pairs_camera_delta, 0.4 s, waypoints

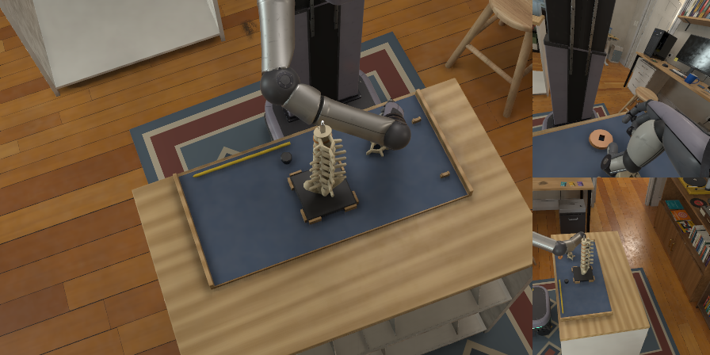R 285 -151 1868, -32 17 93, 54 -78 33, 24, tips 13 14 91, 13 64 91, 5 37 62, -8 33 55. Base. Camera 2475, -7 -43 -90

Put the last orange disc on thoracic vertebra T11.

position x=-3 y=+5 z=+12 rotation rx=-0.3 ry=+0.1 rz=+0.0 grip=-1 thumb thumb_x=+1 thumb_y=+0 thumb_z=+0 index index_x=+0 index_y=+0 index_z=+0 middle middle_x=+0 middle_y=+0 middle_z=+0 ring ring_x=+0 ring_y=+0 ring_z=+0 | base forward=+0 left=+0 turn_left=+0.0
